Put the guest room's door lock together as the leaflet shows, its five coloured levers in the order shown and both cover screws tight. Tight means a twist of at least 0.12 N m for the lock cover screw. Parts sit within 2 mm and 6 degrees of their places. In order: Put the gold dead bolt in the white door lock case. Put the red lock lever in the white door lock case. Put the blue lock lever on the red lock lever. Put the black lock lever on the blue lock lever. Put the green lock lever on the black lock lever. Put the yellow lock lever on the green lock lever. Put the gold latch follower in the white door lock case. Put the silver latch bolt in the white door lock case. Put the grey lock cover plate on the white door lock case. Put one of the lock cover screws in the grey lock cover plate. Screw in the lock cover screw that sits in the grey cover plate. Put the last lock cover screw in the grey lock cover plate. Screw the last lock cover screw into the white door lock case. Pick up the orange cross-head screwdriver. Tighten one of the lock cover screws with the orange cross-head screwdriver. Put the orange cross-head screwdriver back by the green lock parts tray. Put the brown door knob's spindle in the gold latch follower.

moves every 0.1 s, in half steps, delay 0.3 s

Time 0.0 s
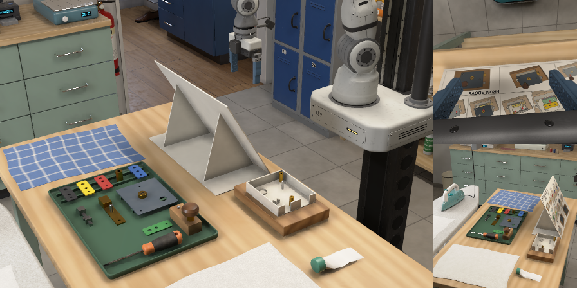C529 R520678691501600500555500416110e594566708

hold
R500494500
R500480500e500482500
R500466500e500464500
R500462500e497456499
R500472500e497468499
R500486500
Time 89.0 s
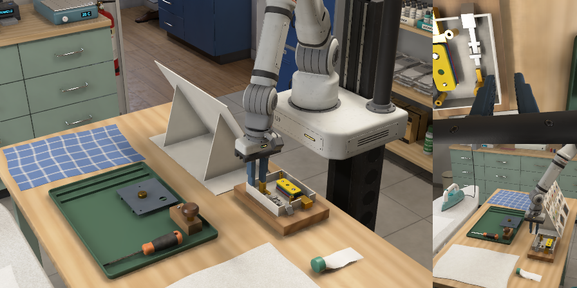C529 R520707586498600500415499447023e547576637

R358502521
R362500537500498500500
R369502554
R374504565
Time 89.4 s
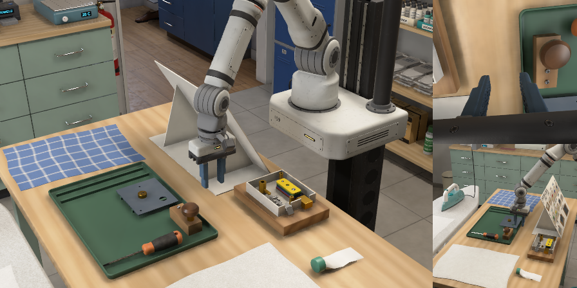C529 R492707583499600501415500447036e532583635

R379522566
R390546562500500500500
R418564546
R453566527
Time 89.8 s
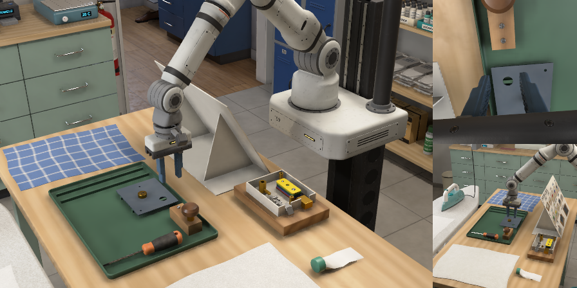C529 R464707592500600501416500446036e518589640

R483548510
R499524503
hold
hold
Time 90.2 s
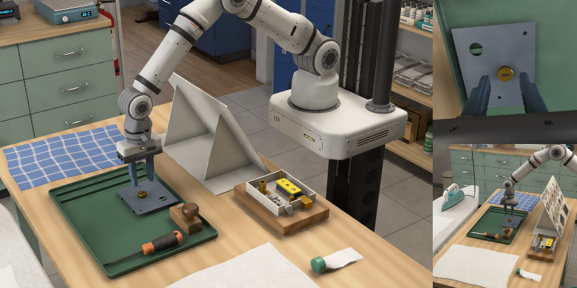C529 R447720602501600501416501446036e505601642

hold
hold
hold
R498514505
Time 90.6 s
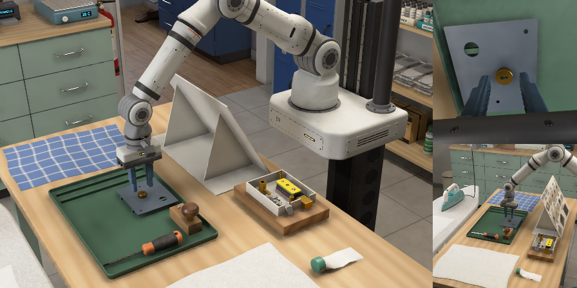C529 R447721602500600500416500446036e505601642

R496528509
R496538509
R498536504
R501522502
hold
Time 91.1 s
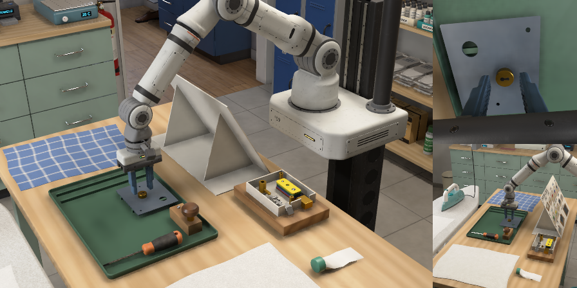C529 R446725603500600501416500446036e503603642

hold
R500500500500500500478
hold
hold
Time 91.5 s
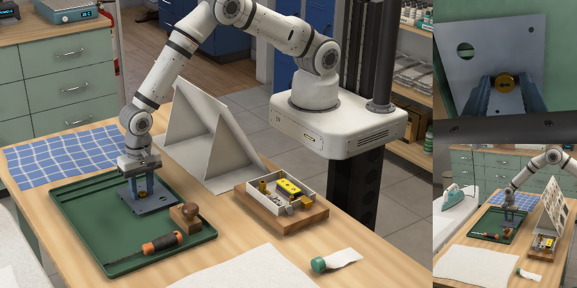C529 R446729604500600501416500446036e502606641

hold
hold
hold
hold
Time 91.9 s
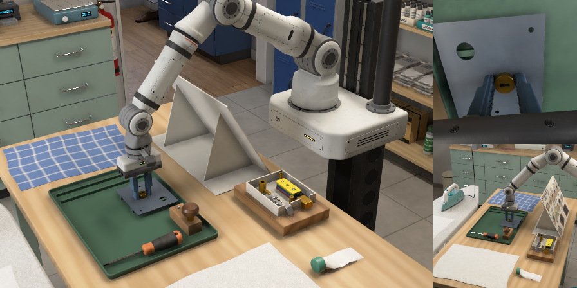C529 R446729604500600501416501446025e502606641

hold
R502472499500492500500
R505442497500480500500
R520404482498458501500
R540388466500436500500
R568398441500418500500
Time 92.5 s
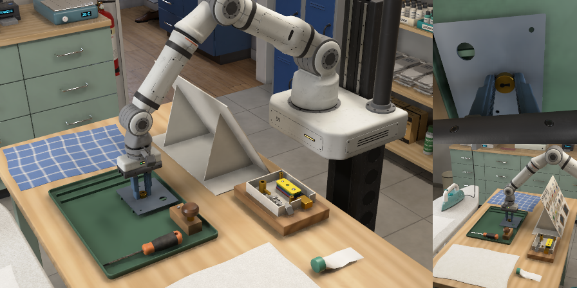C529 R446728603500600501417501444024e502605641

R587430423502408499500
R598464414502404499500
R596486413500402500500
R597498420500400500500
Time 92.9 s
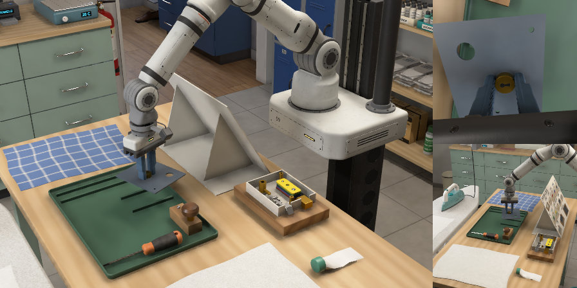C529 R454708597500600500446500416024e512593642

R596498427500400500500
R603498442500400500500
R609498461500402500500
R614498486500402500500
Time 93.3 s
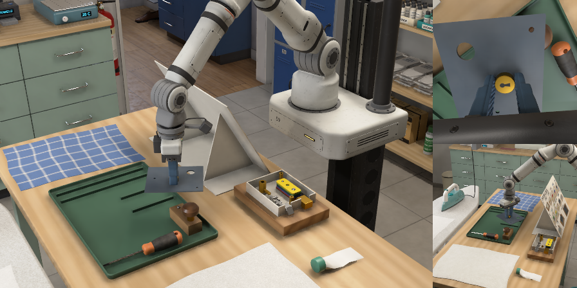C529 R473703580500600500512500401024e524589635

R617498507500400500500
R616498531500400500500
R615498549502400499500
R617498565502402499500
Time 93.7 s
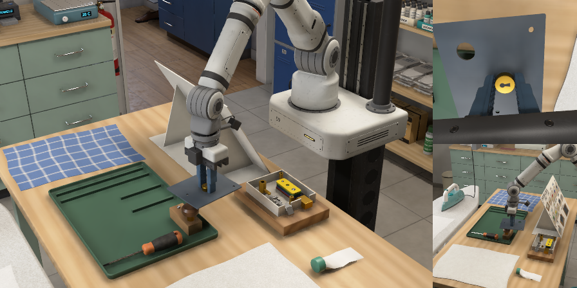C529 R498703572499600500579500439024e538583632

R619502572500404500500
R621514576500412500500
R614526571500422500500
R581542550502444499500
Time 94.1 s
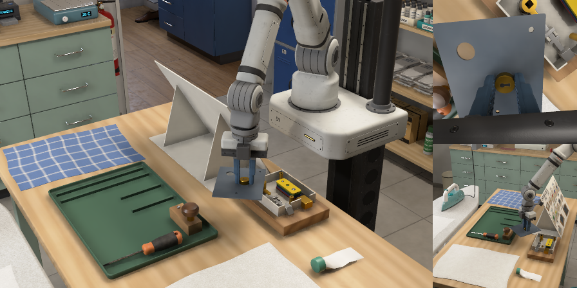C529 R518703581500600500600500496024e547576637

R545546527502466499500
R516534512502484499500
hold
R501500502
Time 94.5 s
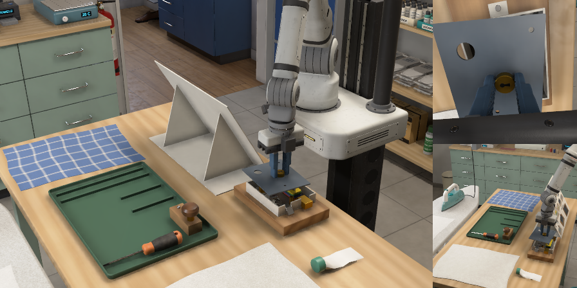C529 R540708595500600499588501548024e557571641

hold
hold
hold
R500504500
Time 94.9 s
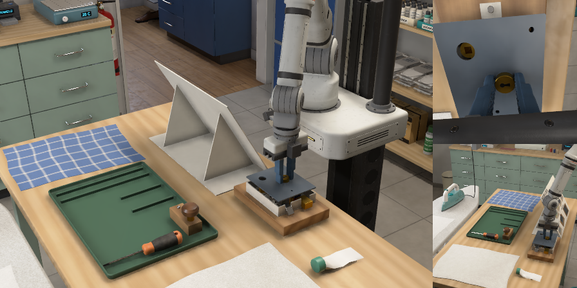C529 R542712596500600500584500554024e556572639

R500508500
R501508497
hold
R500498500
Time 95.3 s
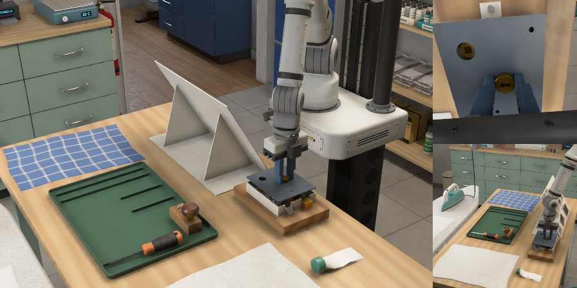C529 R542713596500600500584500554024e556573638

hold
hold
hold
R501500502
R501502502
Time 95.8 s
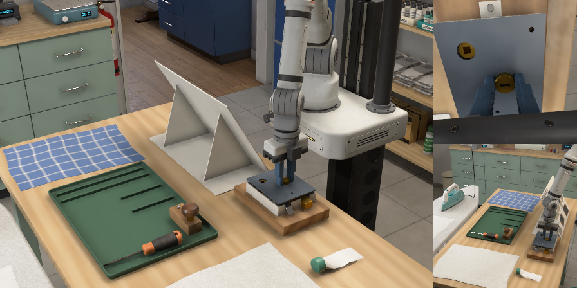C529 R542714596500600500584500554024e556573637

R500506500
R500510500
R500510500
R499508503
hold
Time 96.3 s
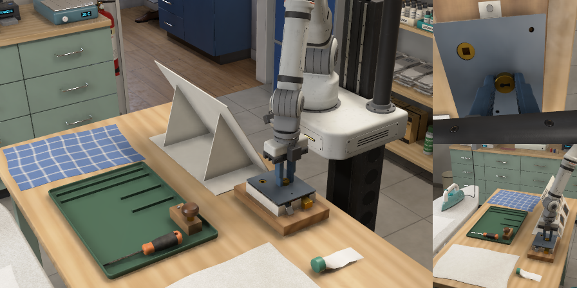C529 R542715596500600500584500554024e556574637

R501502502500500500500
R500498500
hold
hold
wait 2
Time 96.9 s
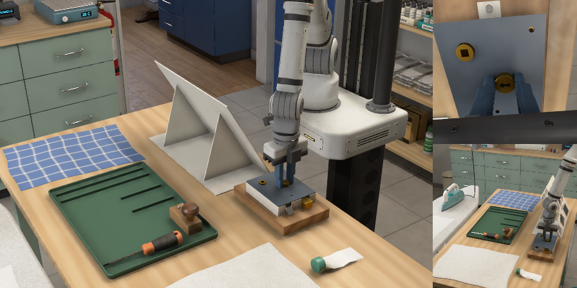C529 R542716596500600500584499554024e555574636

hold
R500500500500500500515
R500500500500500500505
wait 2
R500490500
R500474500
R486454492
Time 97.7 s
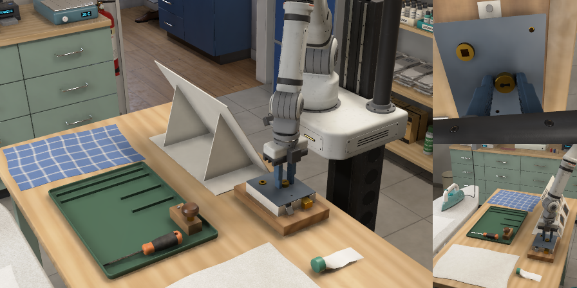C529 R542716596500600500584499554029e555574636

R460438474
R429442455500502500492
R403462438
R386486434
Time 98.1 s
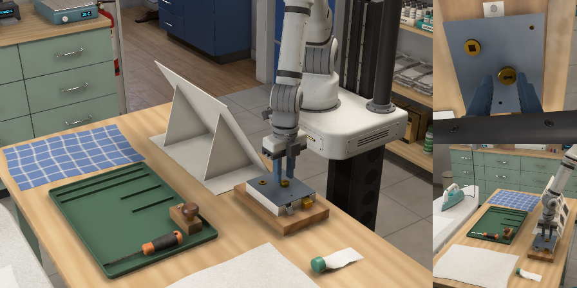C529 R541710595500600500584500554029e556572639

R376498439
R370500457
R366500479
R365502501
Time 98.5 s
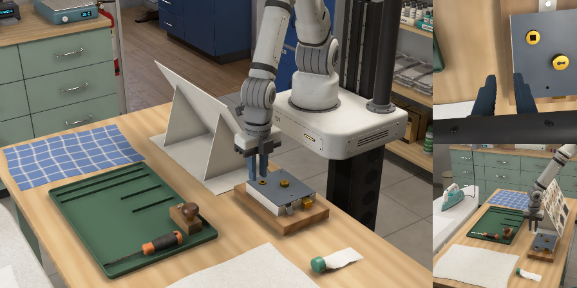C529 R521703582501600500585499553021e549574639

R364504520
R371516532
R384540534
R412560527
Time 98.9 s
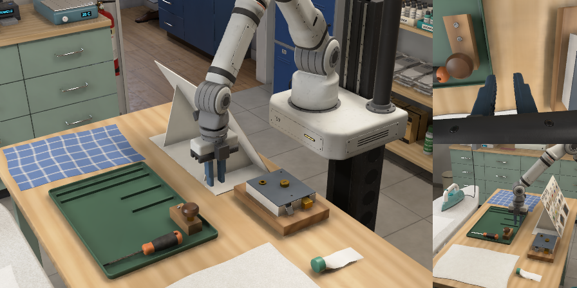C529 R494703579501600500585499553021e536582635

R449566515
R481550506
R498526501
hold
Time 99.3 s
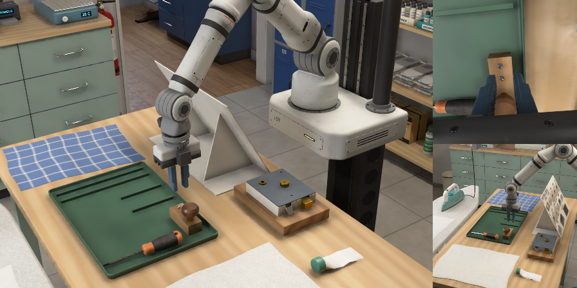C529 R472712584501600500585499553021e522590635

hold
hold
hold
R506512494
R507528489
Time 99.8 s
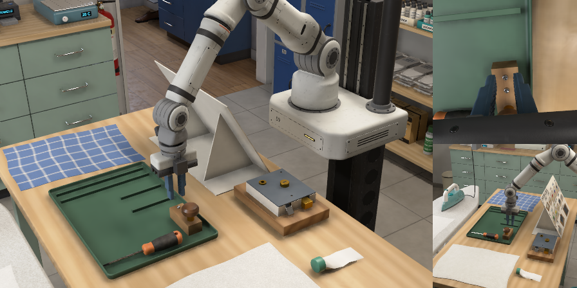C529 R471717585501600500585499553021e518594633

R507538489
R503536494
R502522499499500503500
hold
hold
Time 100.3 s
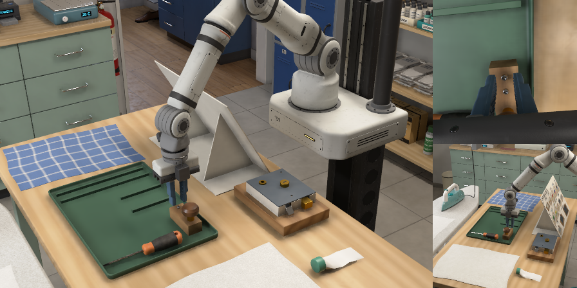C529 R473722583501600500585499553021e518597631

R500500500500500500479
R500500500
hold
hold
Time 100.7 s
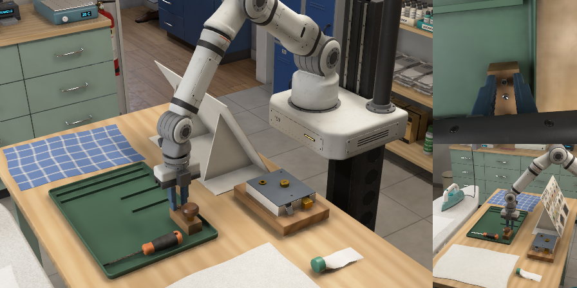C529 R473724583500600500585500553021e517599630

hold
hold
hold
hold
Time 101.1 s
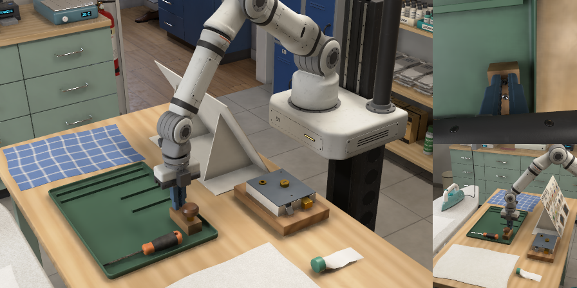C529 R473724583500600500585500553008e517599630

R500484500
R500466500
R503450501500496500500
R514446501500488500500
R548442500500468500500
R585444500502444499500
R610456500502424499500
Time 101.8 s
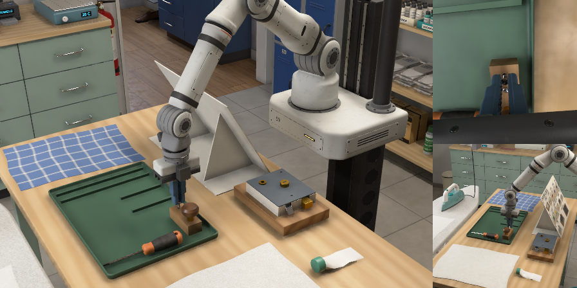C529 R473719583500600500584500554008e519595631

R616472498500414500500
R612486499500410500500
R607492499502410499500
R606496500502410499500
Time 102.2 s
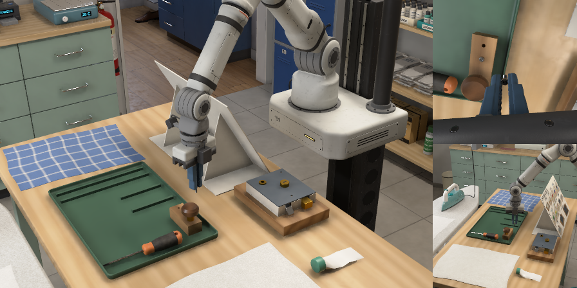C529 R487708583500600500560500580008e530585635

R606496500500410500500
R610498500499410498500
R615500499499410498500
R619506499502414499500
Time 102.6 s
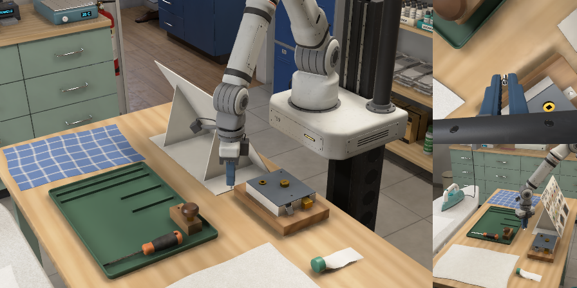C529 R509706583500600501501499600008e542578636

R619510499500422500500
R594520499500444500500
R557526500499468498500
R525520500501486497500
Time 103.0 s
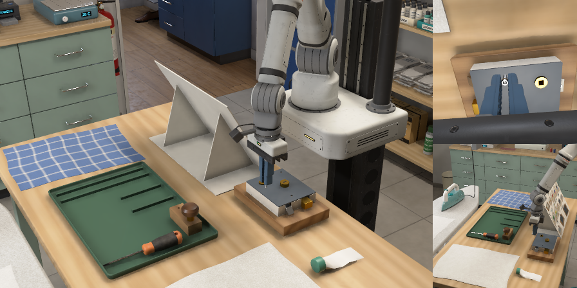C529 R532706583500600500442500582008e553574637

hold
R500500500
hold
hold
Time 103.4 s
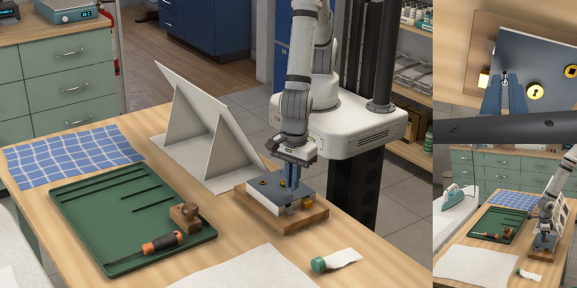C529 R546710583500600500422500562008e559575634

R500500500
hold
R500504500
R497508499
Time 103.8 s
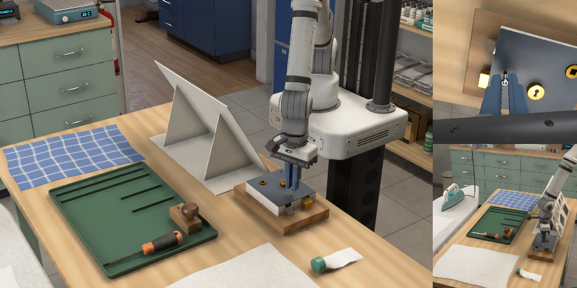C529 R546711583500600500421500562008e559575634

R496508498498500501500
hold
hold
hold
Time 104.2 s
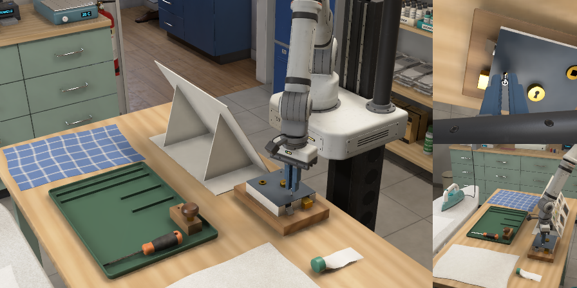C529 R546712583500600500421500562008e559575633

R501500502
hold
R503504501
R503508501
R500512500
R500512500
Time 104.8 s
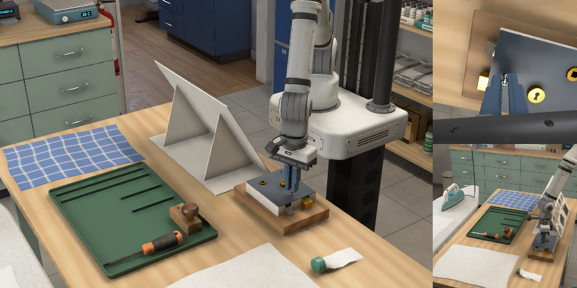C529 R546712583500600500421500562008e559576633

R500500500
hold
R500500500
hold
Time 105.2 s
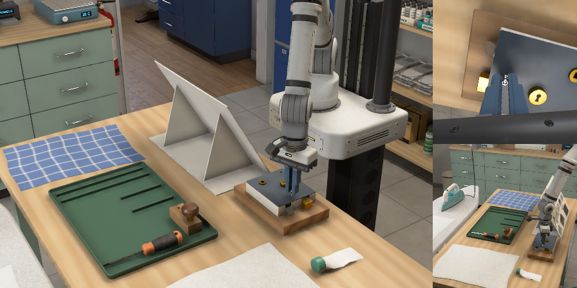C529 R546713583500600499421500562008e558576632

hold
hold
hold
hold
R500502500
R500504500
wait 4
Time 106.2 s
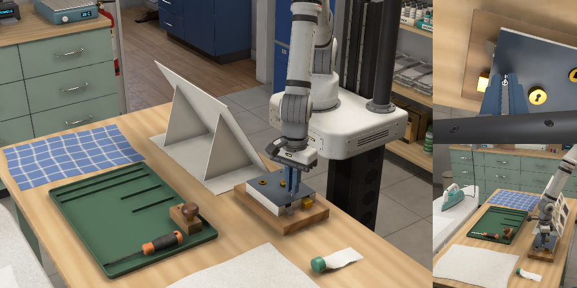C529 R546713583500600500421500562008e558576632

R501502502
R502502499
R499504498
hold
R498504501
R498502504
hold
R499504503
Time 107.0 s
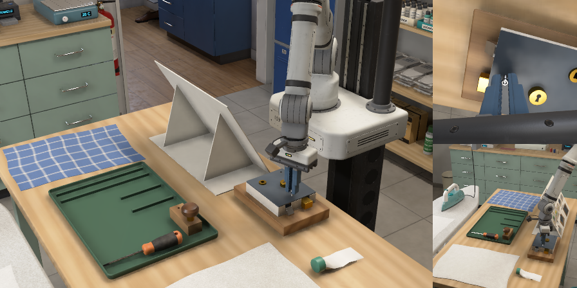C529 R546713583500600500421500562008e558576632

R504504502
hold
R505502502
R504502500
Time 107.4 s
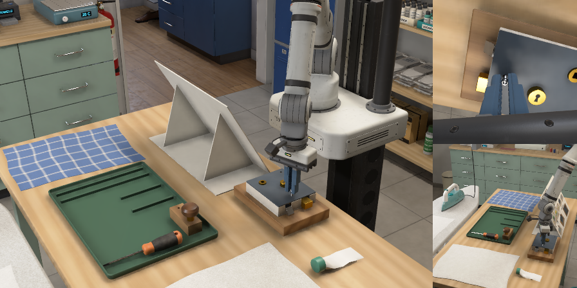C529 R546713583500600499421500562008e558576632

R504504495
hold
R500504496
R497502495
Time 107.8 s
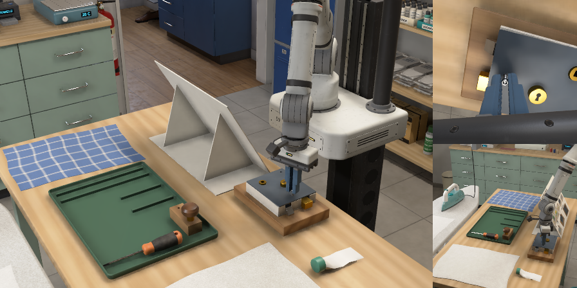C529 R546713583500600500421500562008e559576632

R497502495
R497504495
R496504498
R496502500
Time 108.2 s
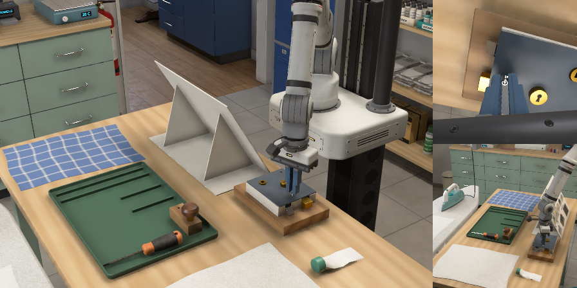C529 R546713583500600500421500562008e559576632

hold
R501502502
R503504501
hold
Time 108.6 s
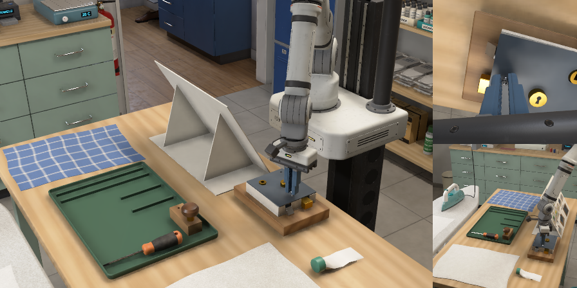C529 R546713582500600500421500562008e558576632

hold
hold
R500504500
hold
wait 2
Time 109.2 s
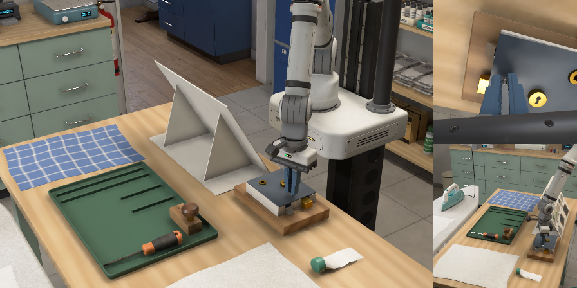C529 R546713583500600499421500562008e558576632

R499502503
R498502505
R499504507
R500504509
hold
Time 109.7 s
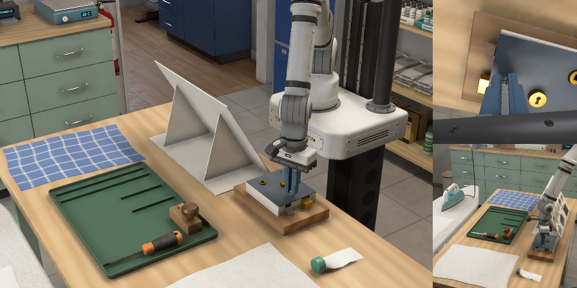C529 R546713583500600499421500562008e558576632

R501502506
R503504505
hold
hold
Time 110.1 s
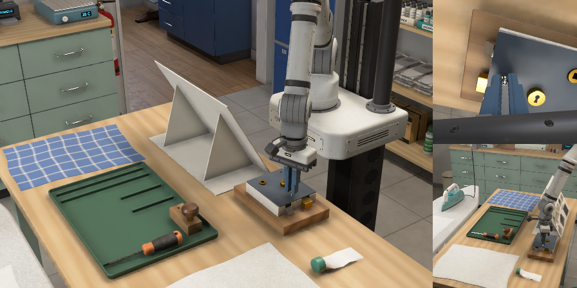C529 R546713583500600499421501562008e558576632

R503502498
hold
R504504495
hold
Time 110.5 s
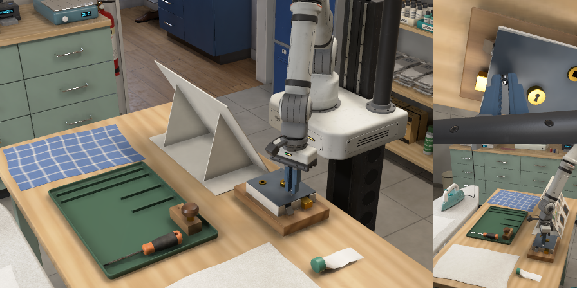C529 R546713584500600499421500562008e558576632

R503504494
R501502493
hold
R500504496
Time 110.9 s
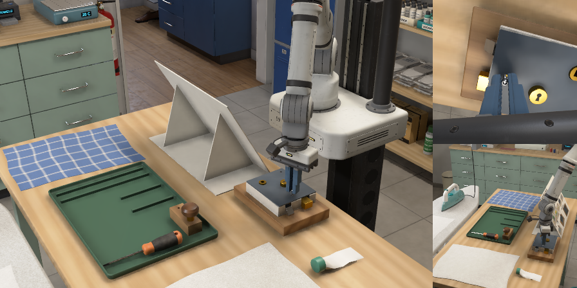C529 R546713584500600500421500562008e559576632

R498504497
R496502498
R496502498
R496502498
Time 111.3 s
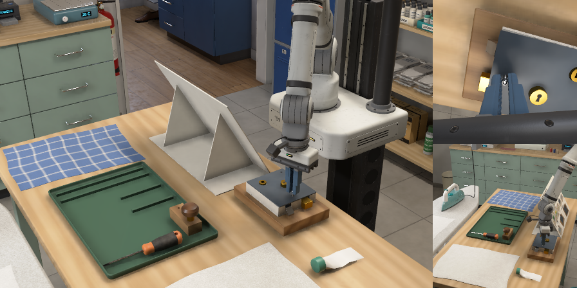C529 R546713583500600500421500562008e559576632

R496504500
R495504503
R496502505
R501502502
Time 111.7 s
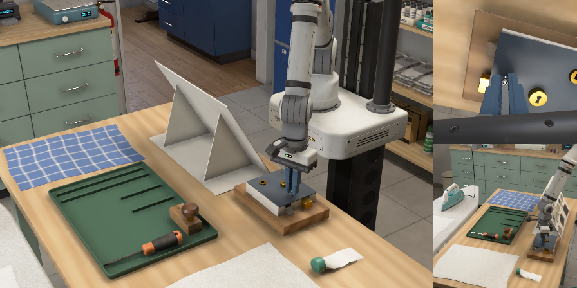C529 R546713582500600500421500562008e558576631

R503500498
R503502498
R502502499
R502504499
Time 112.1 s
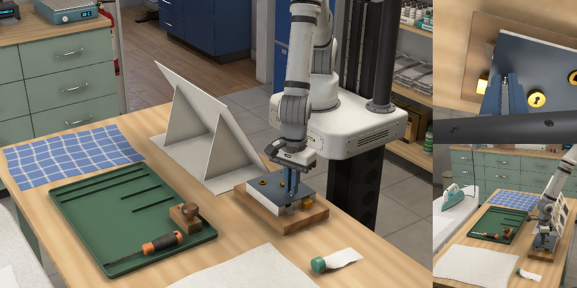C529 R545714583500600499421500562008e558576632

R500504500
R500504500500500500500
hold
R500502500
